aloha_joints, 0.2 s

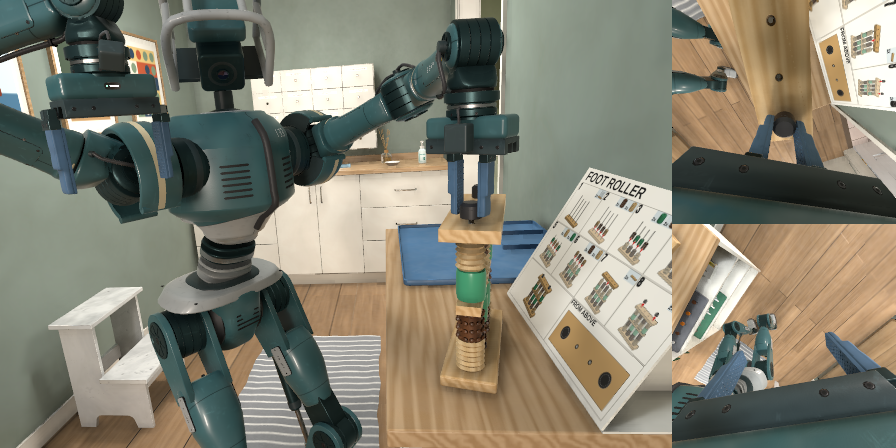R joints 17 119 20 123 -45 102 -141, 259 -326 345, 0 0 -100, 0 -100 0, 110. L joints 110 -1 -99 43 -69 98 134, 566 8 267, 0 0 -100, 100 0 0, 28. Torso joints 406. Base. Camera 841 -560 408, -66 71 -25, 74 67 -7
[1.923, -0.024, -1.733, 0.751, -1.204, 1.713, 2.344, 0.25, 0.290, 2.082, 0.341, 2.143, -0.786, 1.779, -2.469, 1.00, 0.406, 0.000, 0.000, 0.000]

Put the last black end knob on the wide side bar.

[1.920, -0.031, -1.734, 0.739, -1.206, 1.713, 2.339, 0.00, 0.289, 2.082, 0.341, 2.142, -0.787, 1.779, -2.469, 1.00, 0.406, 0.000, 0.000, 0.000]
